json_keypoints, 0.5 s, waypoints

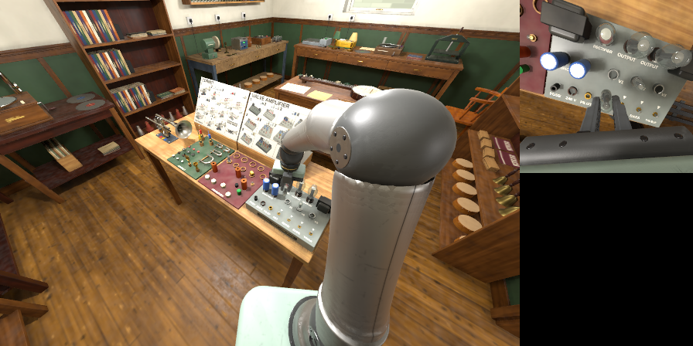R 461 88 180, 1 0 -100, -17 -99 0, 17. Head 5 46. Camera 13 156 718, 70 6 -72, 8 -100 0
{"arm": {"points": [460.5, 88.0, 299.7, 464.3, 105.8, 179.6, 458.1, 69.5, 179.7]}, "head": [0.079, 0.799]}

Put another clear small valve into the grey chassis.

{"arm": {"points": [407.9, -2.2, 267.0, 413.1, 11.1, 146.9, 402.8, -17.3, 147.1]}, "head": [0.077, 0.799]}
